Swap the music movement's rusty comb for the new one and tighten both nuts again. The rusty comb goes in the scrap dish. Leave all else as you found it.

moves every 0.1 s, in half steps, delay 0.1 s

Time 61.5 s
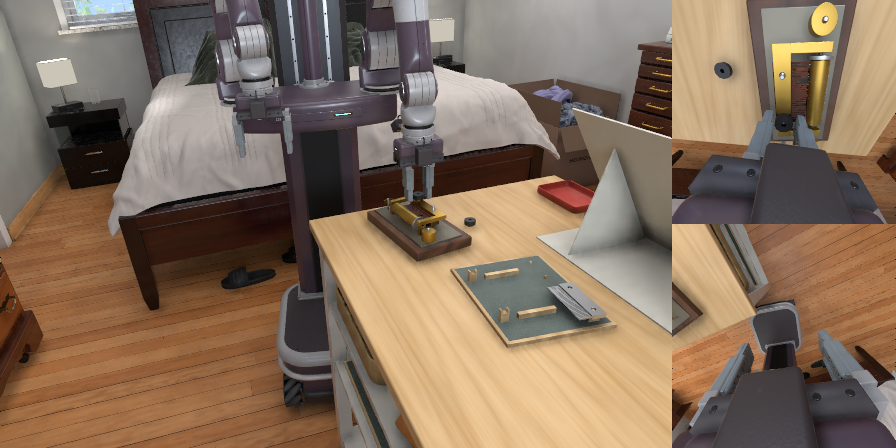C527 R452584506500600500400500495094e439471546 L534610491500600500400500490032e530491524

L498498501500616500500
L498498501500616500500
L499498503500616500500
L499498503500616500500
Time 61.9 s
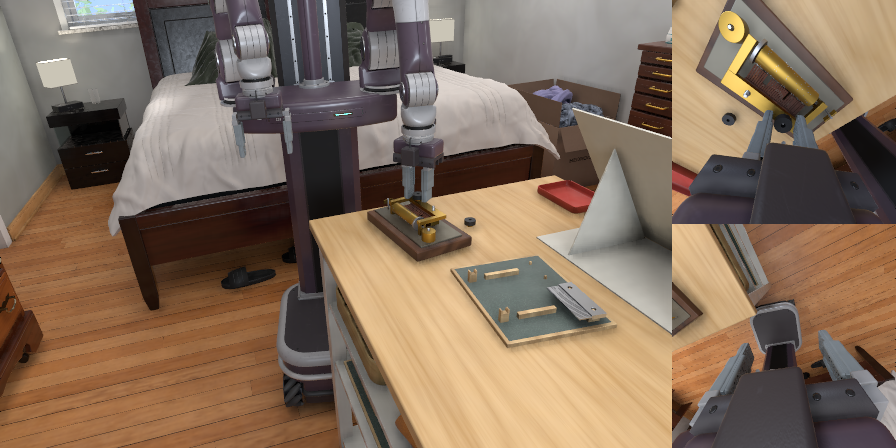C527 R452584506500600500400500495094e439471546 L534610491500600500426500567032e531492524

L499498503500614500500
L500498500500614500500
L501498502499616498500
L499498503499616498500
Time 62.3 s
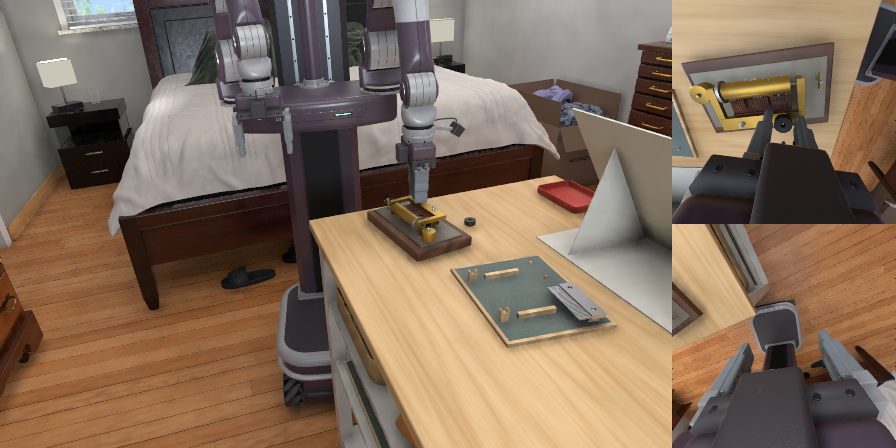C527 R452584506500600500400500495094e439471546 L534610490500600500500500600032e531492524

L499498503500616500500
L500498500500616500500
L500498500500614500500
L498498501500608500500
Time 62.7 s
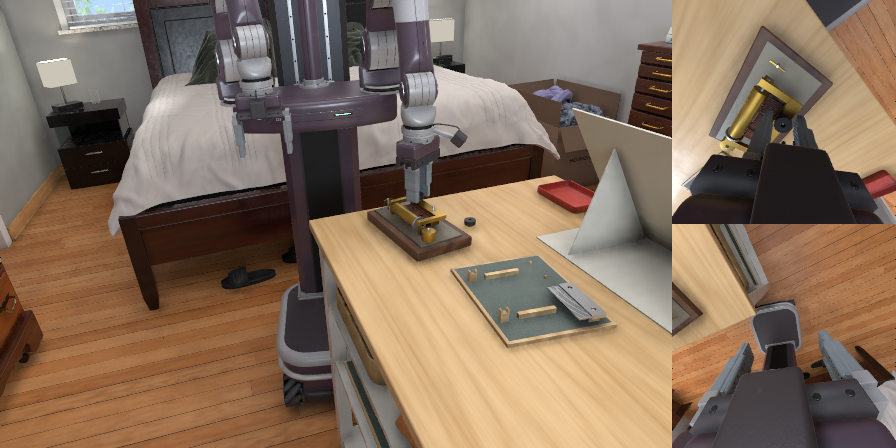C527 R452584506500600500400500495094e439471546 L535610491500600500574500567032e530492524

L499498503498570501500
hold
hold
L498498501500500500480
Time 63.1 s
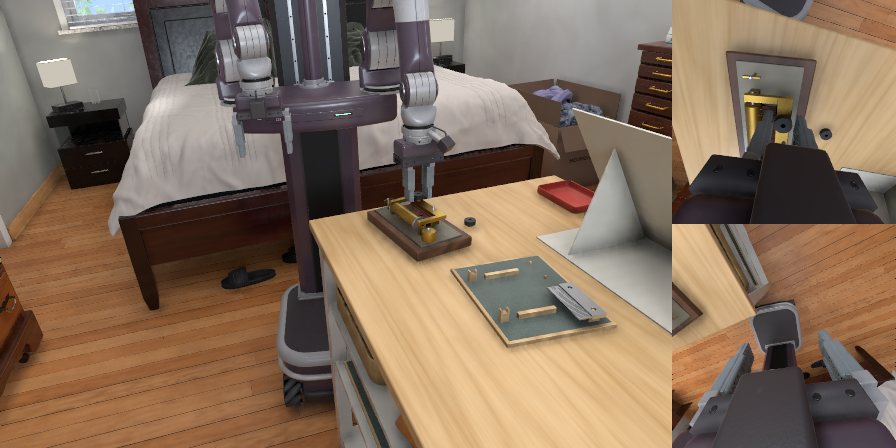C527 R452584506500600500400500495094e439471546 L535610491500600500595500532032e531491524

hold
hold
hold
L500498500500492500500
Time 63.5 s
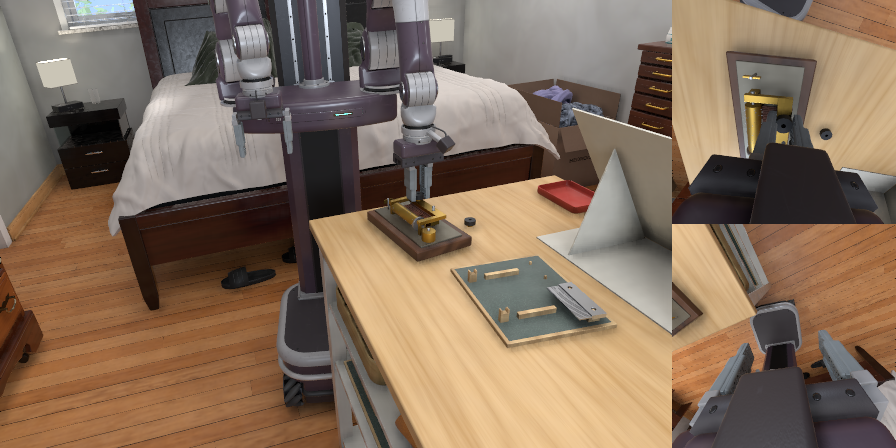C527 R452584506500600500400500495094e439471546 L534610491500600500595500531022e530491524

L500498500500452500500
L498498501500410500500
L500498500500390500500
L500498500500386500500
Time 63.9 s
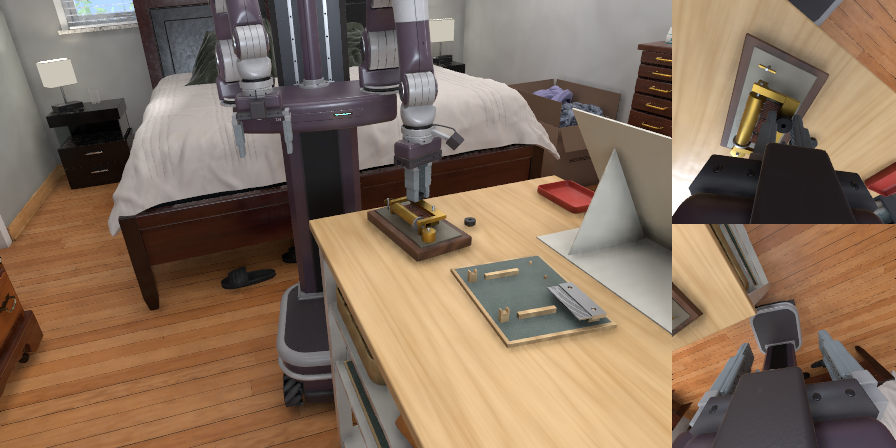C527 R452584506500600500400500495094e439471546 L534610491500600500573500568022e530491524

L501498502500384500500
L501498502500384500500
L501498502500384500500
L499498503500384500500
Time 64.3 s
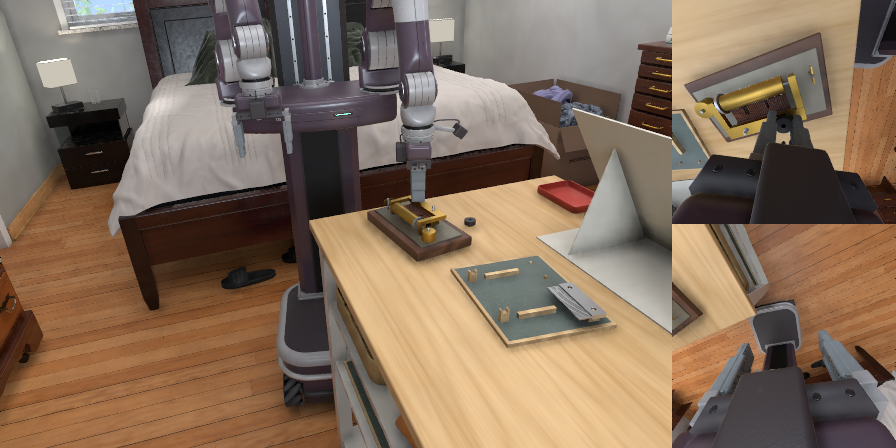C527 R452584506500600500400500495094e439471546 L534610490500600500499500600022e530491524

L501498504500384500500
L501498504500384500500
L501498504500384500500
L501498504500384500500
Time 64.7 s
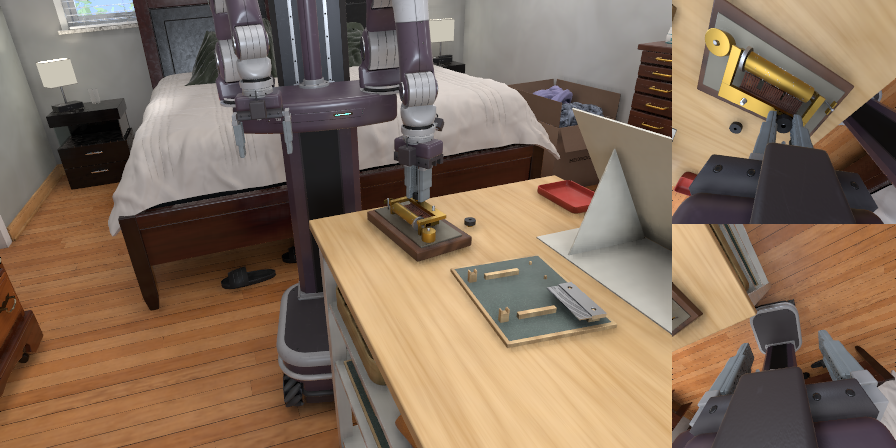C527 R452584506500600500400500495094e439471546 L534610490500600500425500566022e530491524

L501498504500386500500
L499498506500386500500
L499496506500384500500
L499496506500384500500
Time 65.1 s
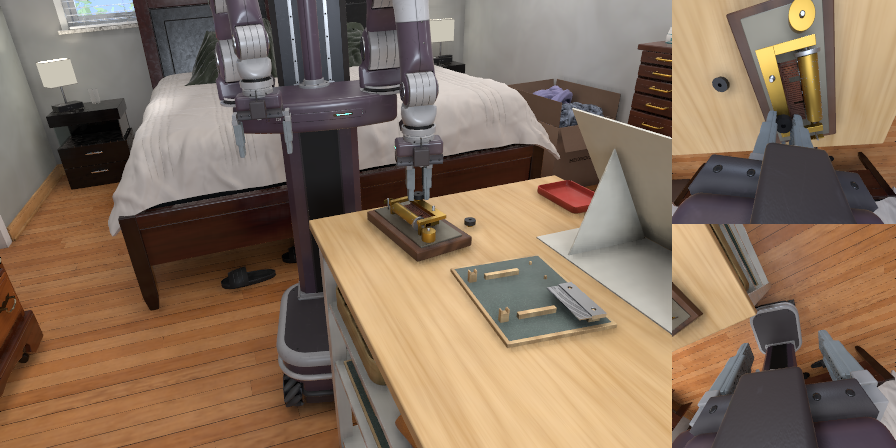C527 R452584506500600500400500495094e439471546 L534610490500600500401500490022e531491524

L499496506500384500500
L499496506500384500500
L498496504500384500500
L498498504500384500500
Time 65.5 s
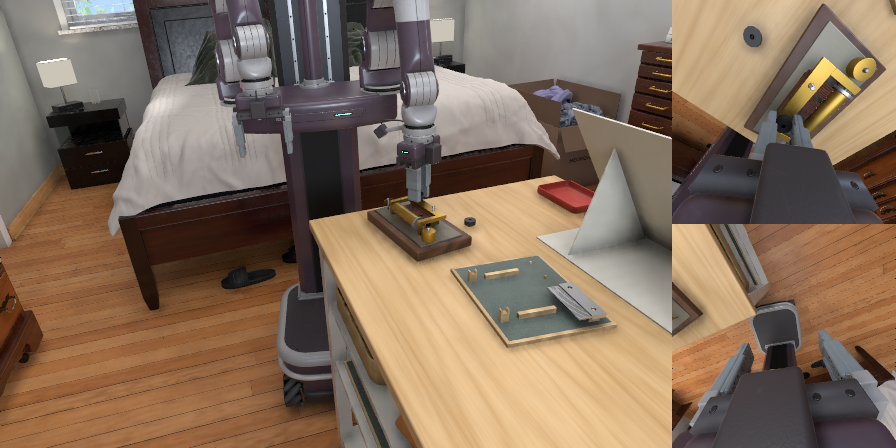C527 R452584506500600500400500495094e439471546 L535610490500600500450500413022e531491524

L498498504500384500500
L498496504500384500500
L498496504500384500500
L497496502500384500500
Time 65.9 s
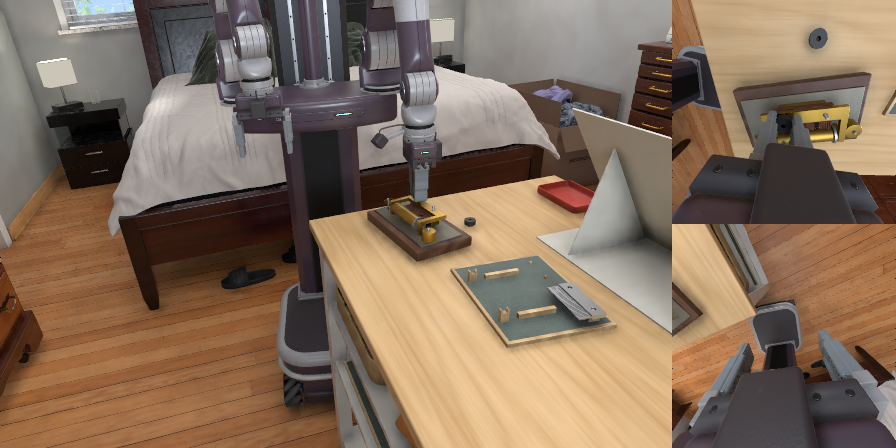C527 R452584506500600500400500495094e439471546 L535610490500600500520500402022e531491524

L497496502500386500500
L497496502501386502500
L498496501501384502500
L498496501500392500515
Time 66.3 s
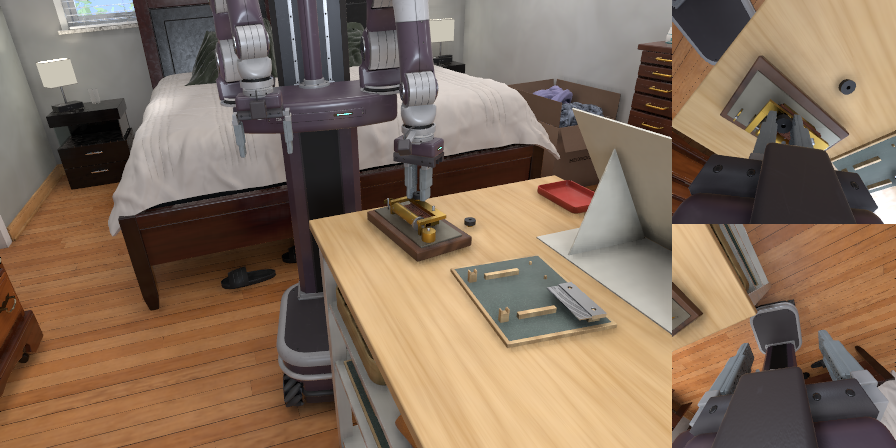C527 R452584506500600500400500495094e439471546 L535610491500600500586500449022e530491524

L498496501500430500510
hold
hold
hold
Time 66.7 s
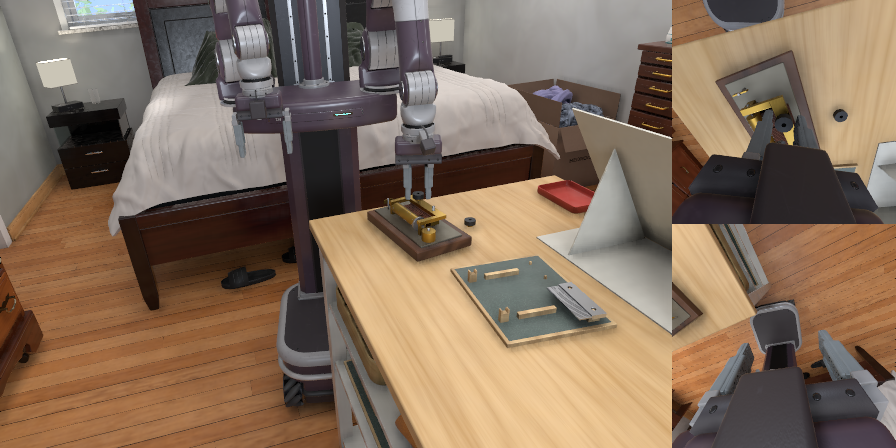C527 R452584506500600500400500495094e439471546 L534609491500600500599500488032e530491524

hold
L498500501500546500500
L499500503500592500500
L499498503500614500500
L501498502500616500500
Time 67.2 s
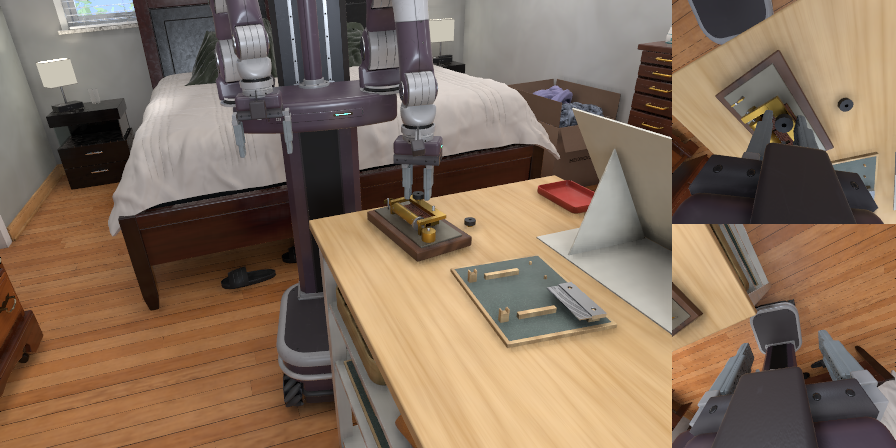C527 R452584506500600500400500495094e439471546 L534610491500600500591500458032e530491524

L498498501500616500500
L498500501500616500500
L498500501500616500500
L501498502500616500500
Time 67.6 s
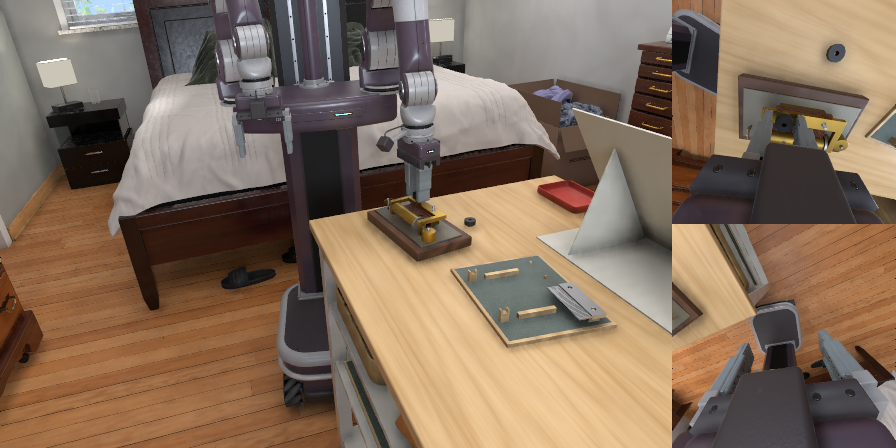C527 R452584506500600500400500495094e439471546 L534610491500600500530500405032e530491524

L501498502500616500500
L500498500501616502500
L500500500501614502500
L500498500500614500500
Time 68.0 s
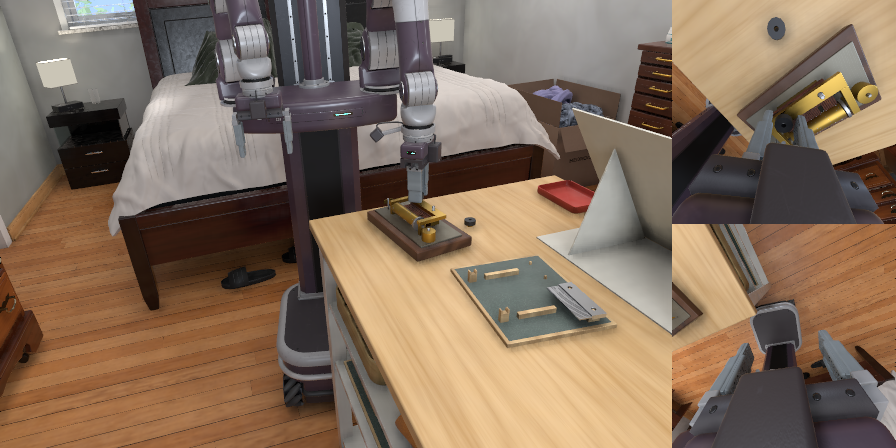C527 R452584506500600500400500495094e439471546 L534610490500600500449500414032e530491524

L499498503500616500500
L499498503500616500500
L499500503500616500500
L499500503500616500500
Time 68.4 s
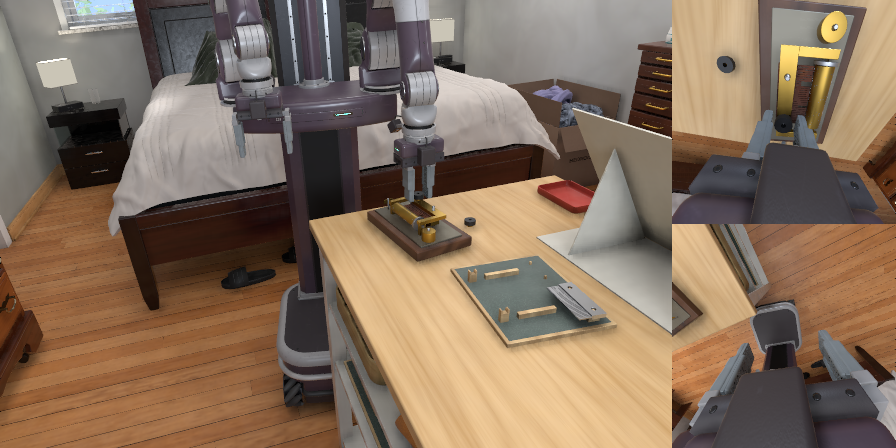C527 R452584506500600500400500495094e439471546 L535610490500600500402500480032e531491524

L501500502500616500500
L501500502500614500500
L500498500500614500500
L498498501500616500500
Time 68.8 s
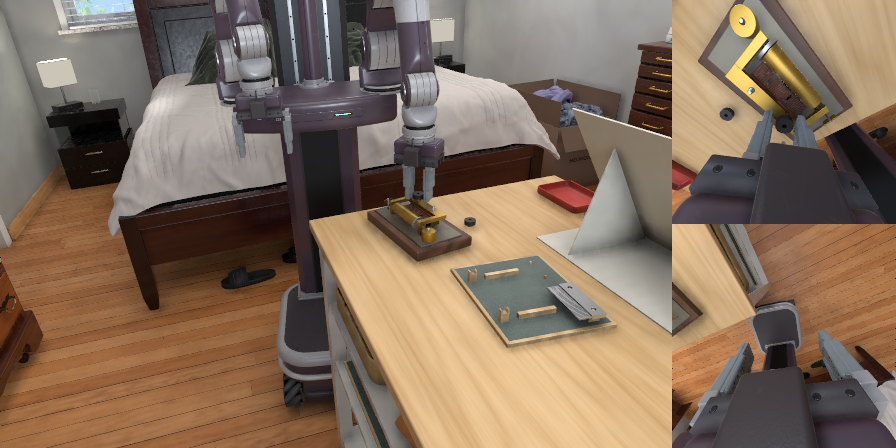C527 R452584506500600500400500495094e439471546 L535610490500600500419500559032e531492524

L498498501498616501500
L499498503498616501500
L499498503499614498500
L499498503499614498500
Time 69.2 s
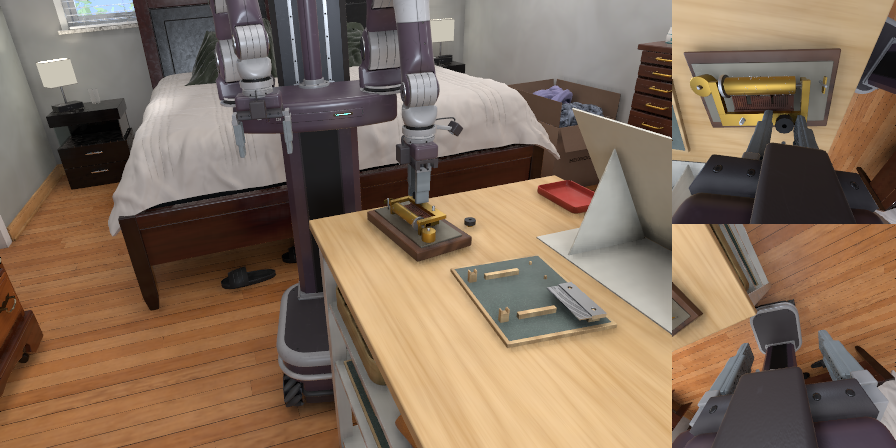C527 R452584506500600500400500495094e439471546 L535610490500600500500500600032e531492524

L498498501500616500500
L500500500500616500500
L500500500500616500500
L499500503500608500500
